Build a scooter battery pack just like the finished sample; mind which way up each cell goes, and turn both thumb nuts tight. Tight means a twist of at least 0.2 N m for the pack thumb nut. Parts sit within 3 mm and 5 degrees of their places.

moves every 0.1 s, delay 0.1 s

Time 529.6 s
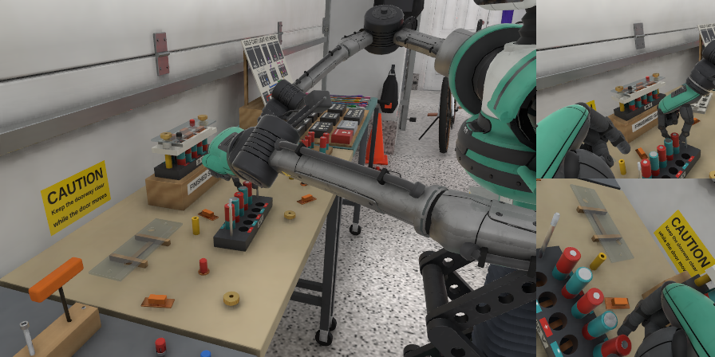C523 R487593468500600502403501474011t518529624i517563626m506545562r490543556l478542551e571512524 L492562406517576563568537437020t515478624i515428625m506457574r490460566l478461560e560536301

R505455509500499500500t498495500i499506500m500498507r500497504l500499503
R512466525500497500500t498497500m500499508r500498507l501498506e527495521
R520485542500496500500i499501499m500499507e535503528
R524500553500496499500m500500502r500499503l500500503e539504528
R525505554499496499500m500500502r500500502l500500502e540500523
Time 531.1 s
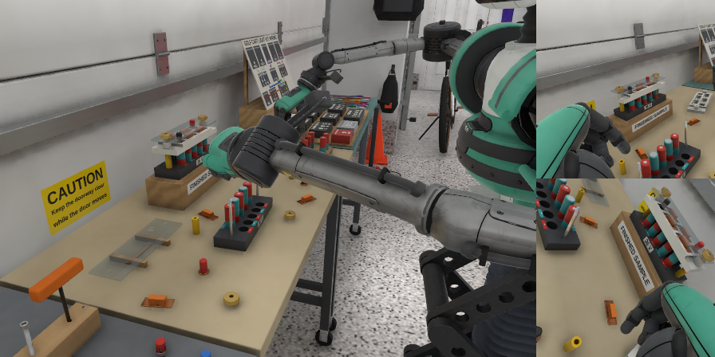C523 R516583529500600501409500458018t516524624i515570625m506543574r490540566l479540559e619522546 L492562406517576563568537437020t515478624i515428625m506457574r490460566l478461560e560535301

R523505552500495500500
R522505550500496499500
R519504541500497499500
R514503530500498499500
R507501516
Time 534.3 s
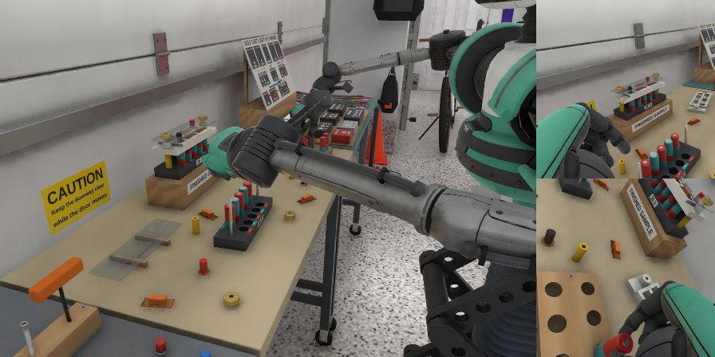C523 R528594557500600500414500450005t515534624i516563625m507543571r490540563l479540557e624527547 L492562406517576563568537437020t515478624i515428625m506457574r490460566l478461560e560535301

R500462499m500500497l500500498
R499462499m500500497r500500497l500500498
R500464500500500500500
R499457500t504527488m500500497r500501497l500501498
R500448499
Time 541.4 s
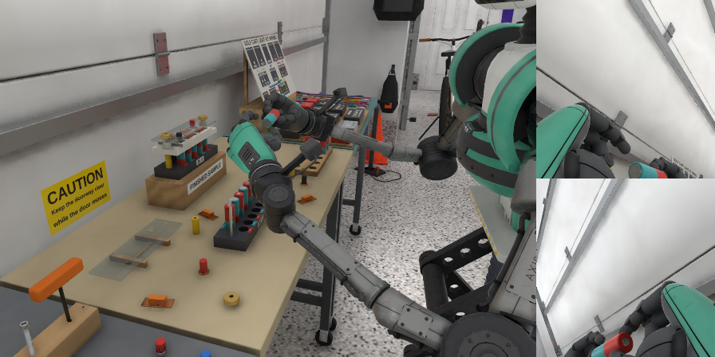C523 R503552464474500403421443521005t515534624i515563625m507545562r490543556l478542551e613593511 L498553445525496597580557482020t515478624i515428625m506457574r490460566l478461560e561589335

L503500509
L501499504
hold
hold
L501500501t500498500i499502500
L500501502t500496500i499505500e504505506
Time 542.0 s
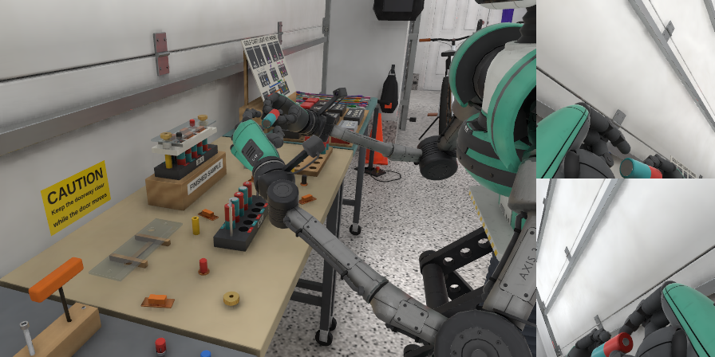C523 R503552464474500403421443521005t515534624i515563625m507545562r490543556l478542551e613593511 L499553448525496597580557482020t515478624i515428625m506457574r490460566l478461560e561591339

Lt500496500i500505500e504505506
Lt500496500i500505500
Lt500496500i500505500
Li500505500
Lt500496500i501506500
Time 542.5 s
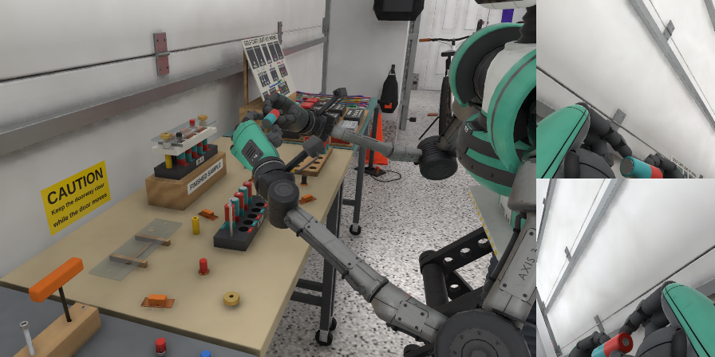C523 R503552464474500403421443521005t515534624i515563625m507545562r490543556l478542551e613593511 L499553449525496597580557482011t515472624i515435626m506457574r490460566l478461560e562592341

Lt500496500i501506500
Lt500496500i500501500
Lt501491497i502511496m500499499r500500499l501500499
Lt502480493i504521491m500500497r500500497l501500497
Rt501514496i503484495 Lt503472488i505530486
R500500501t501500500i500499500 L500500499i504528487m500500497r500500497
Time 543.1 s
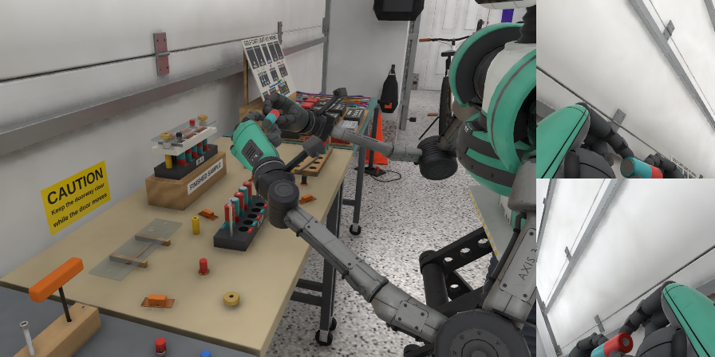C523 R503553464474500403421443521005t515534624i515563625m507545562r490543556l478542551e613593511 L499553449525496597580557482007t515469624i517439625m506456573r490460565l479461559e562592341

R500500502t501499500i500501500 L500500498i503528487m500500497r500500497l501499497
R500500503t501499500i500502500 L500500498m500500497
R503499510t500499499i500502499e504497506 L499500495499500501500t504473489m500500497r500500497
R506500519t500499500i500503500 L497500490498501502500m500500497r500499497l500500498
R510502530504501498500t500493499i500505500m500499504r500498503l500499503 L496501490494502504500
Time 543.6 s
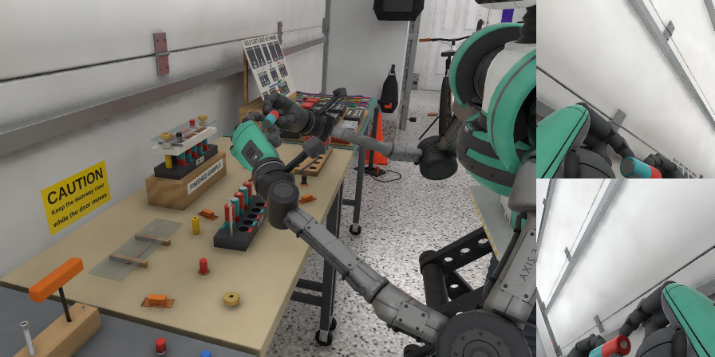C523 R503553465474500403421443521010t515530624i515565625m507545562r490543556l478542551e614593512 L499553448525496597580557482006t515468624i516439625m506457568r490460561l479460555e562592340

R514506538510502495500t500494500i500503500m500498507r500497504 L496502496489504508500m500500497r500499497l500500498
R517508543515503493500m500499508r500498506l501498506 L497503501486506510500e473474483
R519509543518503492500m500499507l500499503 L497503503485507511500
R518509541519503492500m500500502e527463535 L497503502484507511500m500499498r500499499l500499499
R518509539519503491500m500500502r500500502l500500502 L496503502484506511500
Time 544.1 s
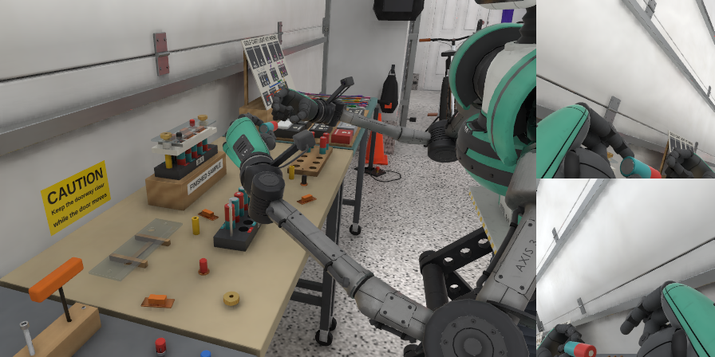C523 R510556484471519406417446515017t515525624i515569625m507543570r490540562l478540556e624584524 L497555446531517593570562465006t515468624i516439625m506456564r490459557l479460552e553583333

R518509540518503491500m500500502r500500502 L497503502484506511500
R518510541518503491500r500500502 L497504502484506511500r499499499l500499499
R518509541519503491500m499500502r500500502l500500502 L497503502484506511500
R518510541519503491500r500500502 L497503503484506511500
R518510540519503491500m500501501l501500501 L498503503484506511500
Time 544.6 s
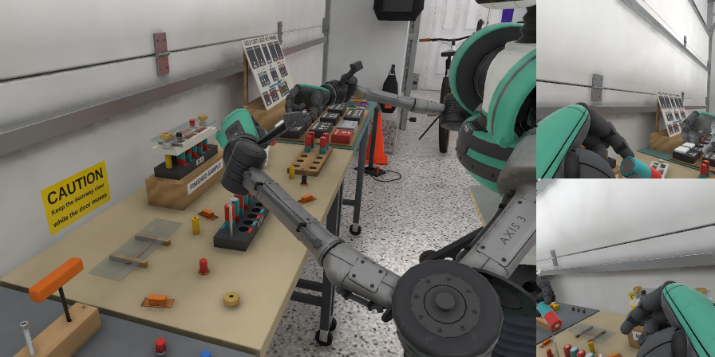C523 R519562505471552419410457504017t515524624i515569625m507543573r490540565l478540558e636566536 L496559447535548581553561441006t515468624i516439625m506455563r490458556l478459551e542570331

R518511540519503491500l501499501 L498504504484506511500
R517510539519503491500e512480505 L498504504484507511500
R518511539519503491500e509483504 L498503504484507511500
R518511540519503491500e509488502 L498503504484506511500
R518512540519504491500e507491501 L498504504484506511500
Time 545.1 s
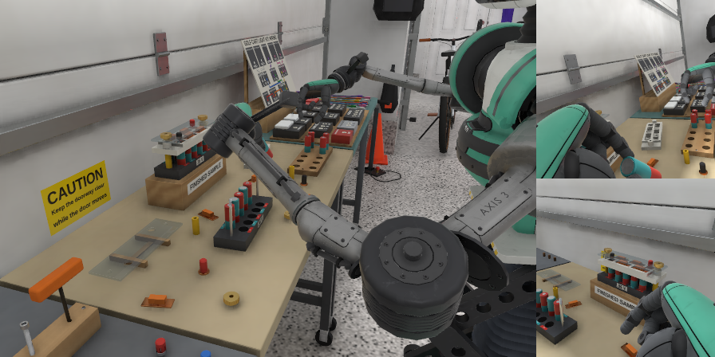C523 R528569525477578442404471498017t515524624i515569625m507544574r490540566l479539560e642555539 L494562448531573560534550421006t515468624i516439625m506455563r490458556l478459551e534560334

R517511540519504491500 L499504504484506511500
R517511539519503491500 L499505504484507511500t505473489r500499500
R517511540519503491500 L499505504484506511500
R517512539519503491500 L499504505484506511500
R517512539519504491500 L499504504484506512500e489480515
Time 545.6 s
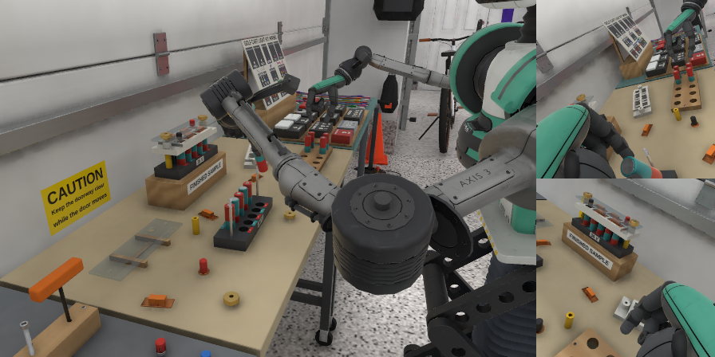C523 R537575546488595471401486497017t515524624i515569625m507544574r490540566l479539560e645552540 L493565449521592534517531407006t516468624i516439625m506455563r490457556l478459551e527552341

R517513538519504491500 L499505504484507512500
R514516531516503493500 L499507504484507511500
R508521519510501495500 L500511504485506511500
R503520509505500498500 L500522504488505509500
L500539503493503505500
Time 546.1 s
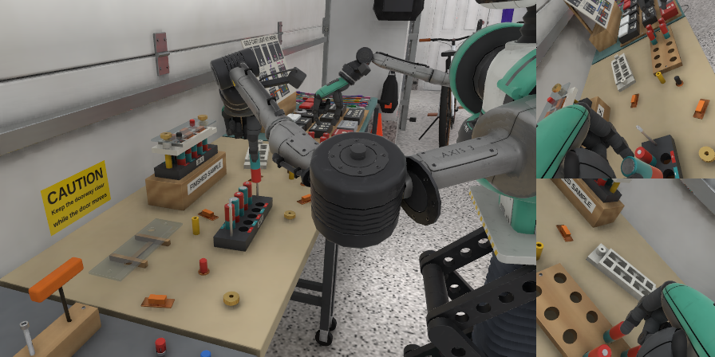C523 R545583563500600498400500500017t515524624i515569625m507544574r490540566l479539560e646551540 L492569450504600506503506400006t516468624i516439625m506455563r490457556l478459551e522544350

L499546501
R500499499 L500540499
L500525499e502508497
Re501496501 L501511500
R501500500
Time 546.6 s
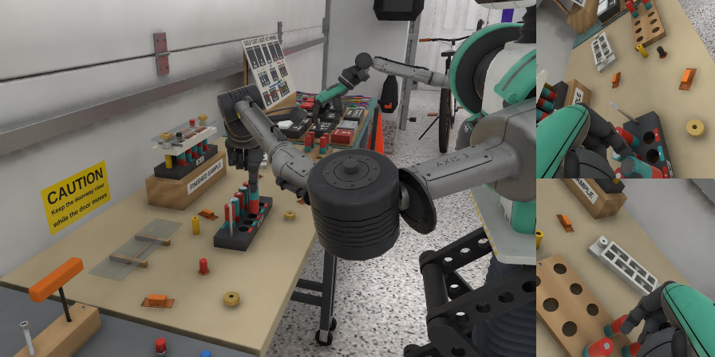C523 R545585564500600500400500500017t515524624i515569625m507544574r490540566l479539560e647552539 L491587450500600500500500400006t517468624i516439625m506455563r490457556l478459551e523549351

L501499500
hold
hold
hold
R498506499500501500500 L498501501
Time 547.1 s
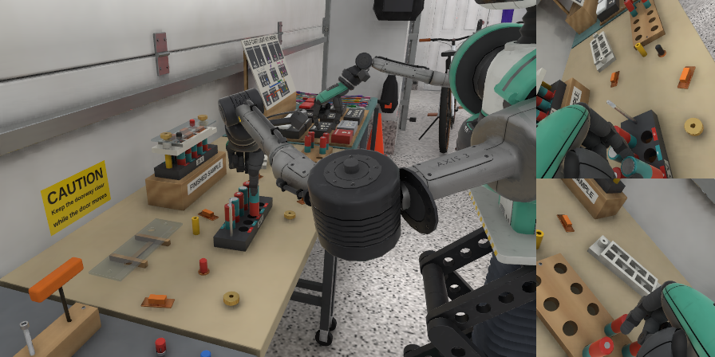C523 R545586564500600500400500500017t515524624i515569625m507544574r490540566l479539560e647551539 L492588450500600500500500400006t517468624i516439625m506455563r490457556l478459551e523549351

R497512498 L496502502499500499500
R496518498 L496504502
R497519499 L497504502
R498518499 L498505501
R500514499 L498505501
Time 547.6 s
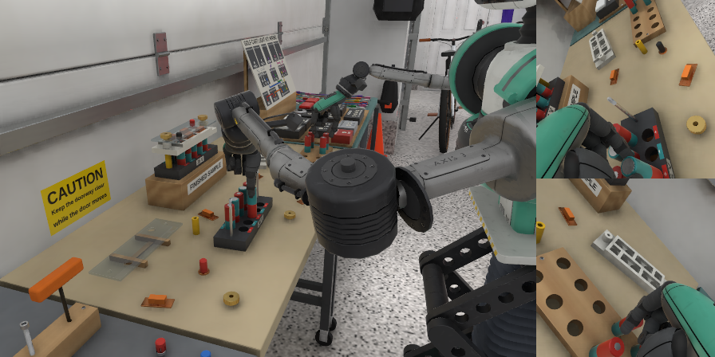C523 R543593564500600500400500500017t515524624i515569625m507544574r490540566l479539560e647551540 L490590451501600499500499400006t517468624i516439625m506455563r490457556l478459551e523550352

R500508499 L499507500
L500508500
R500500500 L501509500
L501508500
L501505500
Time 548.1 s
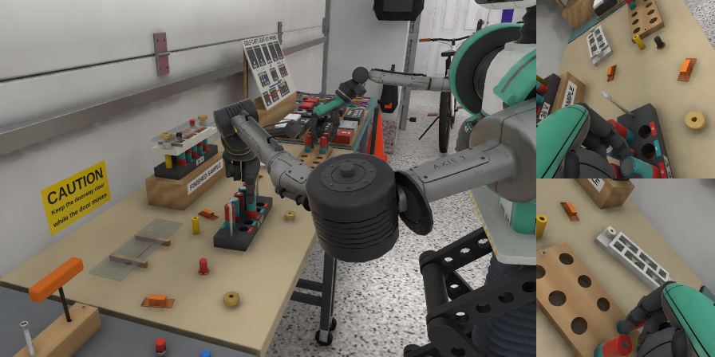C523 R543596564500600500400500500017t515524624i515569625m507544574r490540566l479539560e647551539 L490594451501600499500499400006t517468624i516439625m506455563r490457556l478459551e523551353

hold
L500503499
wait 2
Rt500501500i500500501 L500502499t502476491i503524490
R500501500t500504500i500497500 L500501499t501490497i501510497
Ri500496500 Lt500501500i498500500
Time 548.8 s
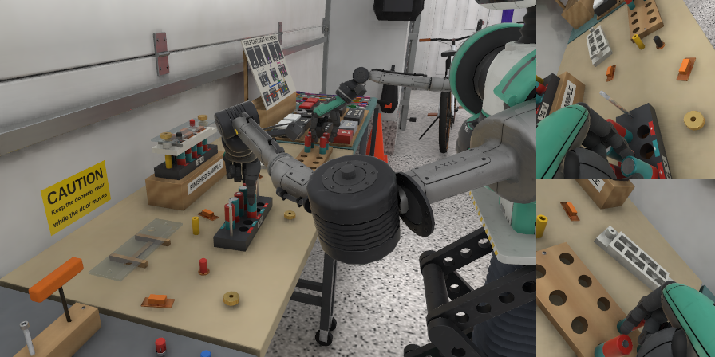C523 R543596563500600500400500500017t515524624i515569625m507544574r490540566l479539560e647551539 L490594451501600500500500400006t517468624i519439625m506455563r490457556l478459551e524552353

Ri500495500 L500498499i493499500
Rt500503500i500496500 L500490499t502502500i498498500
Rt500503500i500496500 L500480497501499500500t501502500
Ri500495500 L500476488504495497500t500504500i500496499m500500501
Rt500503500i499500500 L501477477508491494500t499507500i499492499m500502504r500500503l500501501
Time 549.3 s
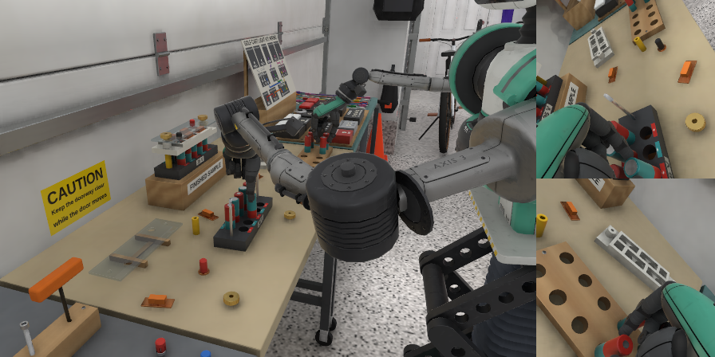C523 R543596564500600500400500500010t515529624i515564625m507544574r490540566l479539560e647552539 L490591451501600500500500400010t517471624i516437626m506455563r490457556l478459551e523551352

Rt500505499i500494498 L501481469511488492500i499493500m500500506r500501504l501502505
R500498499t502516495i503484494m500500497r500500497l500500498 L501482467512487492500t499503500m500500506r500502507l500501504
R500491500t503525490i505474489l501500497 L501483467511487492500m500500506l501501506e519498459
R500480500t503527489i505473488m500500497r500500497 L501483468511487492500m500500505r500500503e520496461
R500468500t503527489i505473488m500500497r500500497l501501497 L501483468511487492500m500501503r500500502l501501504e522495462
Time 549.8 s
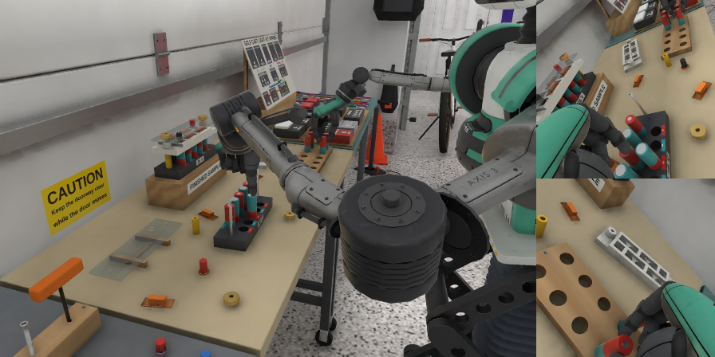C523 R543595563500600500400500500006t515532624i515562625m507544572r490540564l479539558e647551539 L491580438511598518520516403020t516478624i516429625m506456570r490459562l478460555e530551334

R498463496m500500497r500500497 L501484467512487491500m500500502r500500502l500500502
R490467480500497499500m500500497r500500497l500500498 L501482467512487492500r500501502
R482477462500494499500m500500497r500500497l500500498 L502483467512487492500l500500501
R476487451500493499500 L502483468511488492500r500501501
R475491448500493500500m500500497r500501497l500501498 L501484468511488491500m500500501
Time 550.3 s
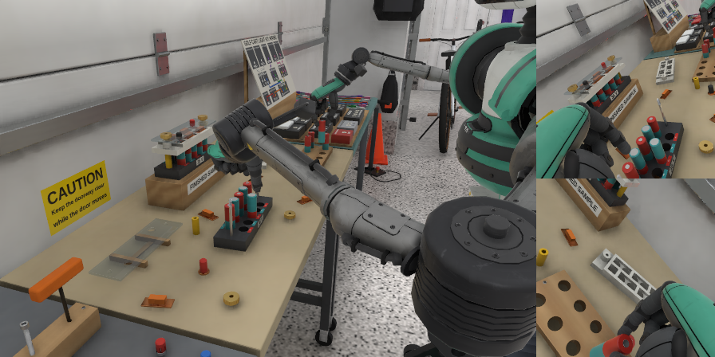C523 R540581556501600500400501497006t515532624i516562625m507544568r490540560l479539555e644547541 L492571423516590540544530416020t516477624i516429625m506457574r490459565l478461559e543548316

R475493447500492501500 L501483468511487491500
R475494446499492501500m500500497l500501498 L502484470511488492500
R475494447499492501500 L502487475509490494500
R475494448499493500500m500501498r499501499l500501499 L501491482507493496500
R475494448500493500500e465454501 L500495491504496497500
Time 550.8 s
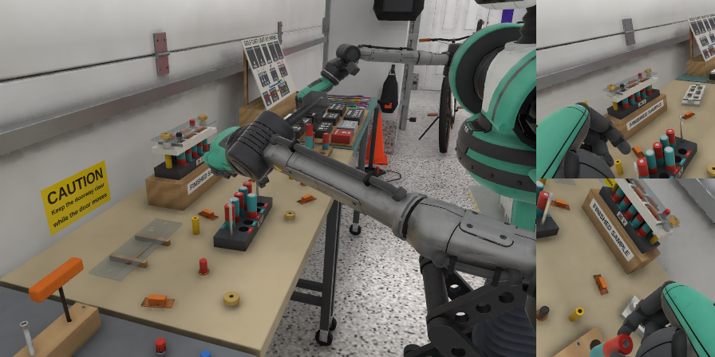C523 R527577530501600500401501484006t515533624i516562625m507544564r490541557l479541552e634531546 L493563408517578560565537433020t516477624i516429625m506457574r490460566l478461560e557540303

R475494447500492501500e463459497
R475495446499492501500r500501499 L500500500
R475494447499492501500
R475493446499493501500
R475492446499493501500
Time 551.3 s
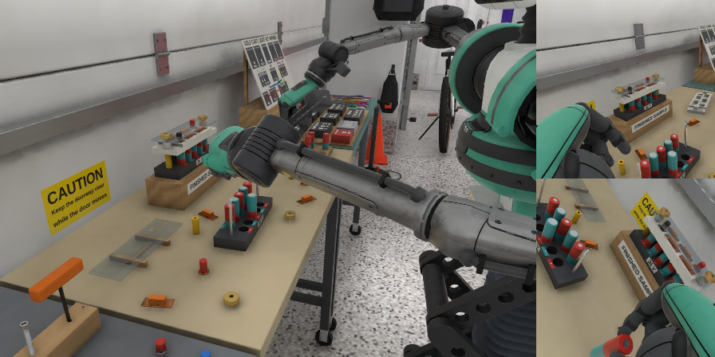C523 R515575504501600501404501471006t515533624i516562625m507545563r490542556l478541551e614509543 L493562406517576563568537437020t516477624i516429625m506457574r490460566l478461560e560538302

R475492446499492501500
R475493447499492501500
R474493447500492501500
R475494447500493501500
R475497447499493501500e459498473
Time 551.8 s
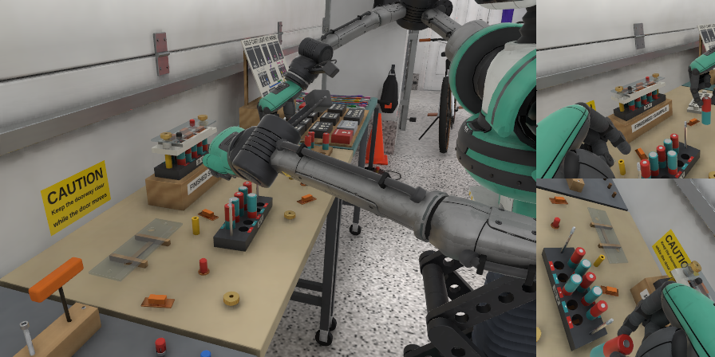C523 R503572477501600501409501459006t515533624i516562625m507545563r490543556l478541551e592498532 L493562406517576563568537437020t516477624i516429625m506457574r490460566l478461560e560538302

R476503451499493501500e462509478
R483522467499495501500e469518486
R492540484t505526489e478526496
R498544496e486527502
R500533500e492520503
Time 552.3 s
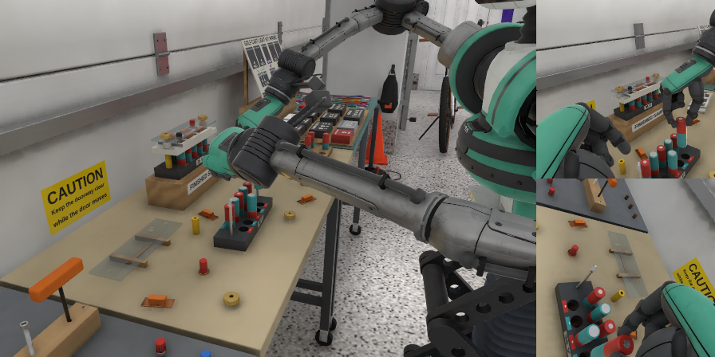C523 R494579458501600501413501450006t515533624i517562625m507545563r490543556l478541551e575502522 L492562406517576563568537437020t516477624i516429625m506457574r490460566l478461560e560538302

R500518501e496510501
R500506501e499504501
hold
hold
hold
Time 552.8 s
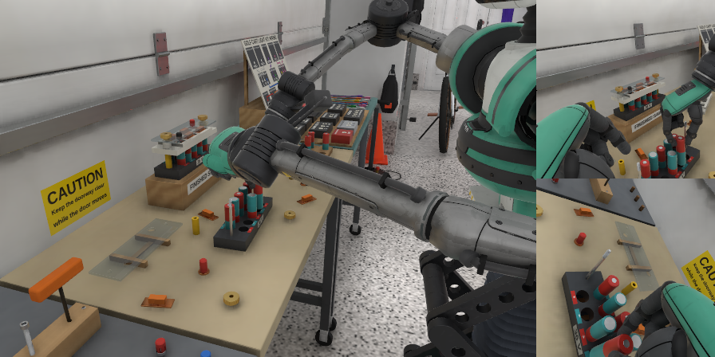C523 R494588458500600500413500450006t517533624i516562625m507545563r490543556l478541551e573508523 L493562406517576563568537437020t516477624i516429625m506457574r490460566l478461560e560538302

R499501501500500501500
R499503501501500502500
R498505501
R497505501e497507500
R497505502e499509503
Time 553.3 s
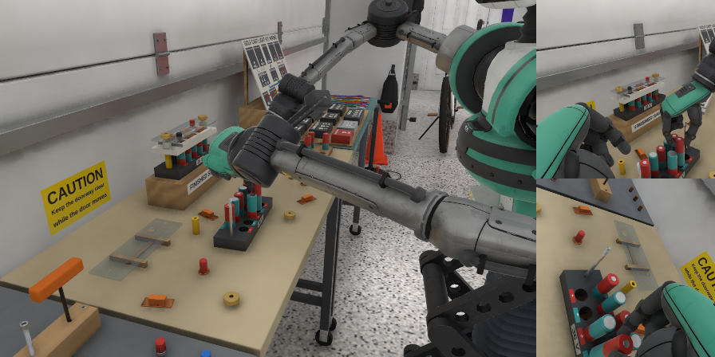C523 R493590458498600501413499450006t517533624i516562625m507545563r490543556l478541551e572508523 L493562406517576563568537437020t516477624i516429625m506457574r490460566l478461560e560538302

R497505502
R499506501
R501508500
R501509499
R501509500e499507502
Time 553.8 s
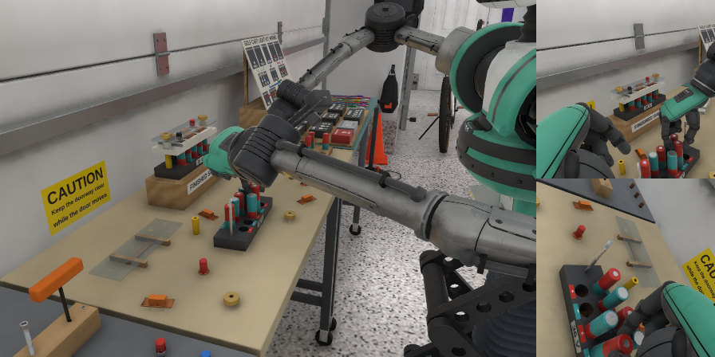C523 R492593459498600501413499450006t517533624i516562625m507545563r490543556l478541551e571511523 L493562406517576563568537437020t516477624i516429625m506457574r490460566l478461560e560537302

R501506500
hold
hold
hold
Rt502519493i503479492
